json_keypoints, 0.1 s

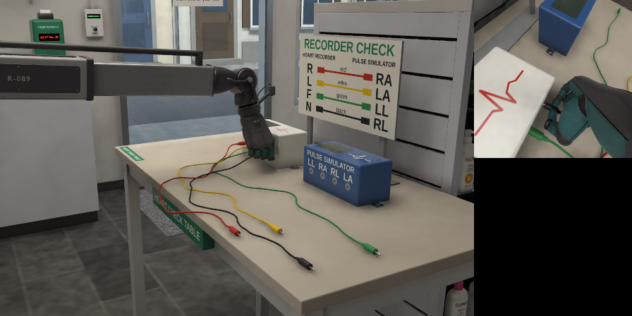R 881 15 872, 25 46 -85, 1 -88 -47, 0, tips 17 37 104, 19 57 103, 7 33 71, -8 29 65, -17 30 58. Base. Camera 174 -1234 1270, 43 86 -27, 89 -45 0
{"arm": {"points": [851.1, -39.7, 974.3, 880.6, 24.1, 876.5, 880.8, 6.5, 867.1], "thumb": [17.0, 36.9, 104.0], "index": [19.3, 57.1, 103.3], "middle": [7.2, 32.8, 70.6], "ring": [-7.7, 29.1, 64.8], "little": [-17.1, 30.5, 57.5]}, "base": [0.0, 0.0, 0.000]}

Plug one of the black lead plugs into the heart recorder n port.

{"arm": {"points": [857.0, -39.5, 974.4, 886.6, 24.4, 876.6, 886.8, 6.7, 867.2], "thumb": [20.5, 53.9, 92.5], "index": [22.7, 41.5, 92.8], "middle": [7.1, 32.5, 71.0], "ring": [-8.0, 29.3, 64.0], "little": [-16.2, 30.5, 57.5]}, "base": [0.1, 0.1, 0.000]}
